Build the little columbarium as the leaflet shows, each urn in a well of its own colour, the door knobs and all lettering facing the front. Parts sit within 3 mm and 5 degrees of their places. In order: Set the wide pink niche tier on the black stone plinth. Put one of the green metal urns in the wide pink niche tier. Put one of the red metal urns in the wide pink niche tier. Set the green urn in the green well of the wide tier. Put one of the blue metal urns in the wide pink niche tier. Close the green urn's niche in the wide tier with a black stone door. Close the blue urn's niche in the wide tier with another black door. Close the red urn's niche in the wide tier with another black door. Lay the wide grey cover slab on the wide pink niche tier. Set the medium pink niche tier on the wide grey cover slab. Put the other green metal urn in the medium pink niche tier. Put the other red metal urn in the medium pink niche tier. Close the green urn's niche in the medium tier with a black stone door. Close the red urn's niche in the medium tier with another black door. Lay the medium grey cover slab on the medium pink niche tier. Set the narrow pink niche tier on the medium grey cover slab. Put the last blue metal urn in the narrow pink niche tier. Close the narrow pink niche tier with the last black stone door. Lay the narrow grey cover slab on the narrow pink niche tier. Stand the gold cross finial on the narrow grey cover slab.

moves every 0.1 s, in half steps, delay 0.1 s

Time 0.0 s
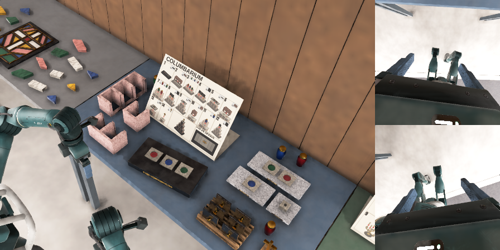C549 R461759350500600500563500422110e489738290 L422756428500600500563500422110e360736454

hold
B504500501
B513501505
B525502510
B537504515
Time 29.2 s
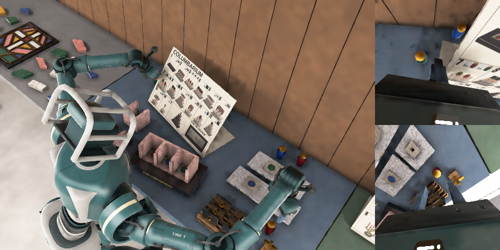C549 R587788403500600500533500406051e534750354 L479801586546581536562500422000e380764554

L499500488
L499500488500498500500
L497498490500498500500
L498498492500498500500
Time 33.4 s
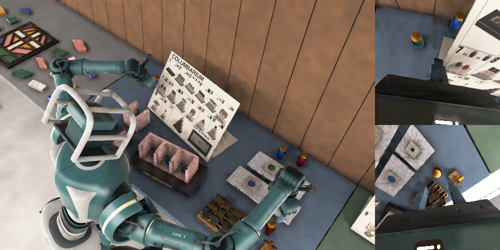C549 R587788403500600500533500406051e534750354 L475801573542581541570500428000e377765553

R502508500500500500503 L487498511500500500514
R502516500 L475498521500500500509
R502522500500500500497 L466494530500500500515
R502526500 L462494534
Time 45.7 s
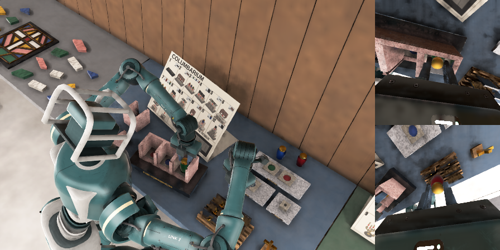C549 R552777418500600499555500416028e530746350 L510803466500600500586500450028e458734519

hold
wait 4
L500500500500500500514
L500500500500500502507
hold
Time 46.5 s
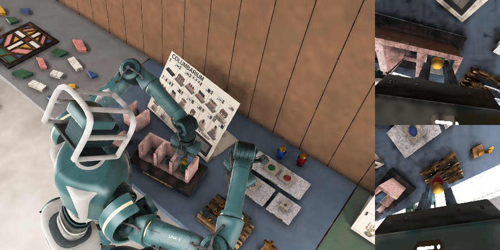C549 R552777418500600499555500416028e530746350 L510803466500600500586500450033e458735519

L500500500
hold
hold
hold
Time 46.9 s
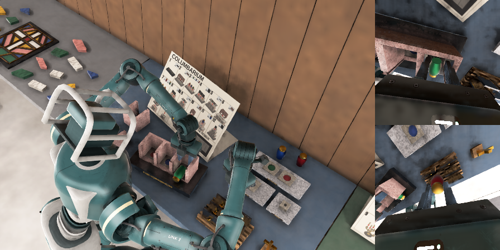C549 R552777418500600499555500416028e530746350 L510803466499600500586500450035e458735519

hold
hold
hold
L496500496
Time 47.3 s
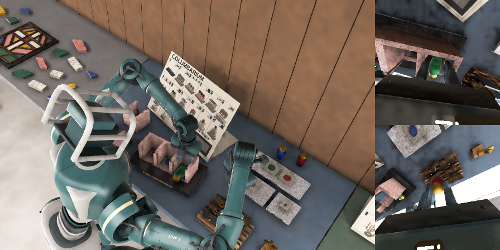C549 R552777418500600499555500416028e530746350 L510803466499600500586500450035e458735519

L493498490
L487496477
L484494469
L480494465
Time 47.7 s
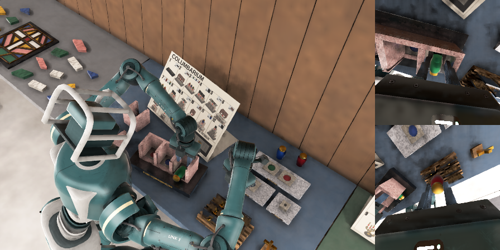C549 R552777418500600499555500416028e530746350 L508802464500600500586500450035e458734518

L480494465
L480494463
L480496463502502498503
L482504469506500494500
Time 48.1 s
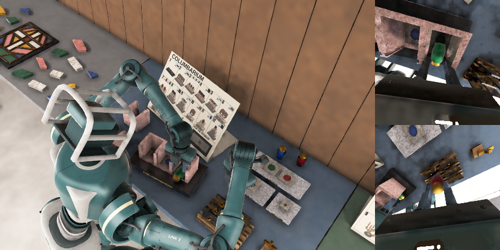C549 R552777418500600499555500416028e530746350 L504801456500600500586500450035e459732514

L485510475512500493503
L491514485517500491500
L496516492519500489500
L496516494519500489500e500478456
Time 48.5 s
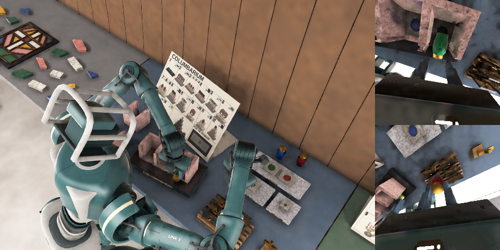C549 R552777418500600499555500416028e530746350 L501803450505600509586500449041e460728507

L496516494517500489503
L498512496513500491500
L498508500508498496500
L500504500
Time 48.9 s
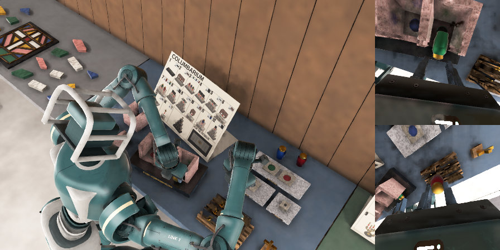C549 R552777418500600499555500416028e530746350 L500806449513597521586500449044e460725499

hold
hold
hold
L500504500
L500508502500500498503
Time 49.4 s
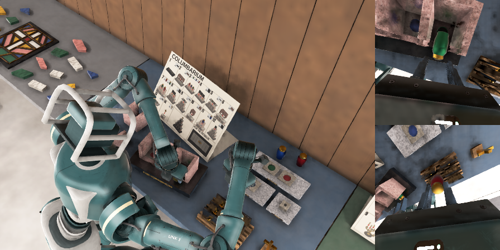C549 R552777418500600499555500416028e530746350 L500806449513597523587500450044e460724498

L502516504
L502522506500502500494
L502526506
L502524506
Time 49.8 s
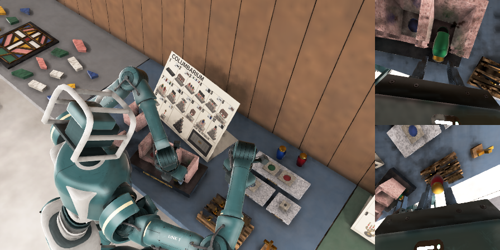C549 R552777418500600499555500416028e530746350 L500810450513596523586500450043e461726498

L502518504
L502510502498500500500
L502506502
L500502502
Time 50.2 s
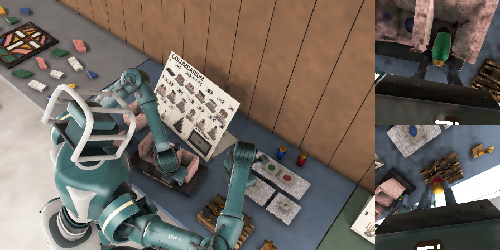C549 R552777418500600499555500416028e530746350 L501814451513597522586500449041e462727498

hold
L500500500500500500471
L500500500
hold
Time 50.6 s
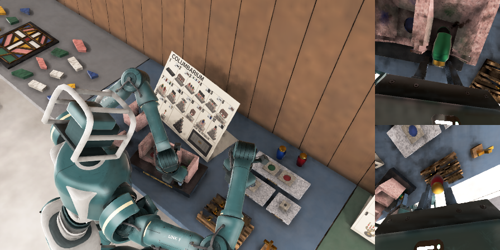C549 R552777418500600499555500416028e530746350 L501814451513597522586499449036e462728499

hold
hold
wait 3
L500492500
L500484500
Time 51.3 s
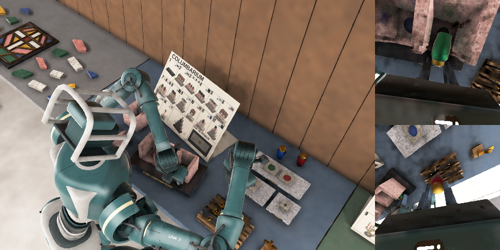C549 R552777418500600499555500416028e530746350 L501814451513597522586499449028e462728499

L502472500
L502462500
L500454500
L498450500
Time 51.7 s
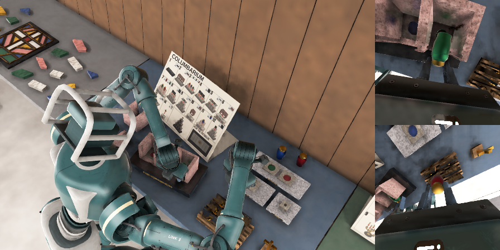C549 R552777418500600499555500416028e530746350 L501807451513597521586499449028e461726500

L500450502e482478501
L500452502
L498452504498498502500
L497452510496496502500
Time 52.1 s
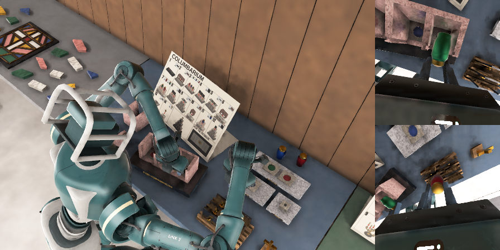C549 R552777418500600499555500416028e530745350 L501796451513597521586499449028e457722501

L495456516494496504500
L493460520492494506500
L491462526488494507500
L490466530485492509500
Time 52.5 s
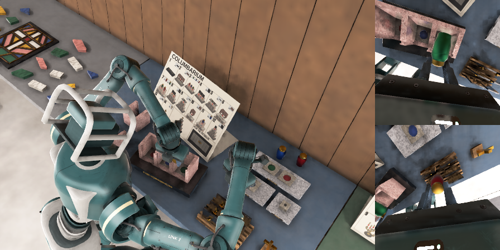C549 R552777418500600499555500416028e530745350 L499787455509598516588499453028e453720506

L490468530488492507500
L493470526490494507500
L493478518492496506500
L495486512494496504500
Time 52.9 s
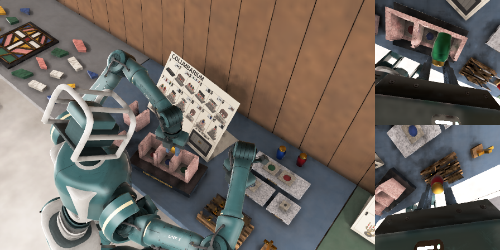C549 R552777418500600499555500416028e530745350 L498780461503600507591500457028e449721515

L498492506
hold
hold
hold
hold
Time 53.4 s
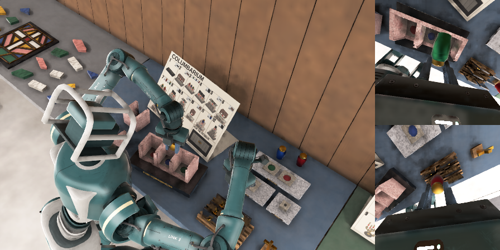C549 R552777418500600499555500416028e530745350 L497779462502600505591500459028e448722517

L494500506500498500500
L485500515498494500500e481496515
L474500529494490502500
L464500540492486504500
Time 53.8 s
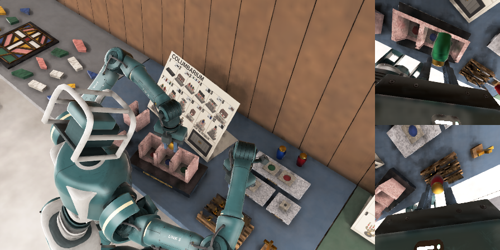C549 R552777418500600499555500416028e530745350 L495779464501600503592500462028e446721518

L457498548492482504500
L453498550492482504500e441506551
L453498550492482504500
L455498550490482503500
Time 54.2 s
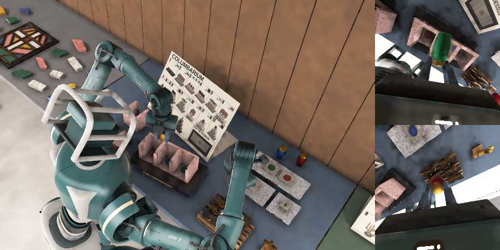C549 R552777418500600499555500416028e530746350 L485779475499600496596500474028e436723529

L457498550490482501500
R498500502 L457498552490480501500
R492500506 L457496550492480502500e432520536
R483500515500496500500 L457498550492482502500
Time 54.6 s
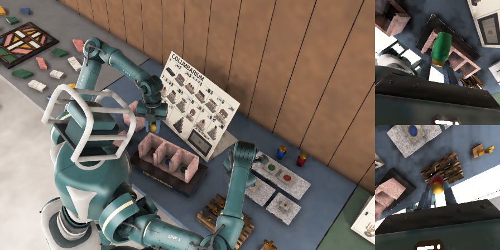C549 R551777418500600499555500416028e530746350 L476779486499599488599499488028e422728540

R469498526500494500500 L457498550490482501500
R456500538500492500500 L455500550490482501500
R449500545500490500500 L455500550490482501500e427534522
R447500547500490500500 L459498550490482499500
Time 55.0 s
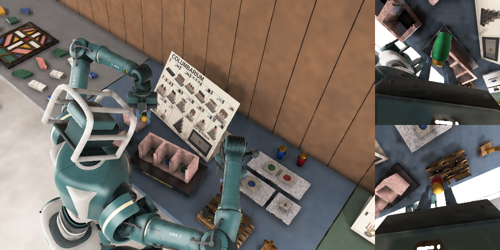C549 R544777425500600499559499419028e531744354 L466779497501598481600500502028e406735548

R447500547500492500500e504476534 L459498552490482499500
R445502547500492502500 L457500554490480499500
R447500547502490500500 L459500554488480497500
R447500549502490500500 L461502554486480497500
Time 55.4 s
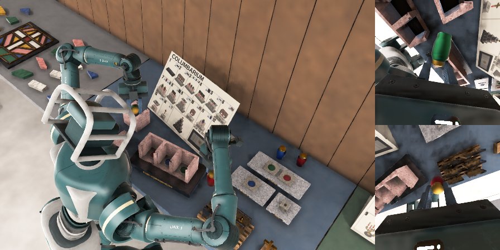C549 R532778435500600499564499423028e532739361 L457779508505596473599499517028e390744551

R445500547500490500500e497474546 L465502556484480497500
R445500547500490500500 L469502556484478497500
R445500547500490500500 L471504554482478495500
R445502547500490502500 L475506555482480493500
